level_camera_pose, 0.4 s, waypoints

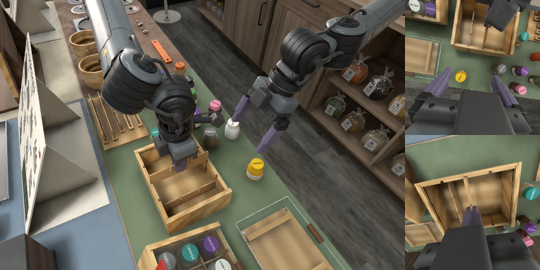R -47 514 334, 0 100 0, -47 0 88, 2. L 118 456 390, -38 91 -19, -45 0 89, 94. Base. Camera 1415, 1 77 64, 100 -1 0
R488629334500600500453500588002 L530614348462591481455500589094 B500500500

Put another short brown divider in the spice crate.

R488630334500600500452500588000 L529614348463591481454500589094
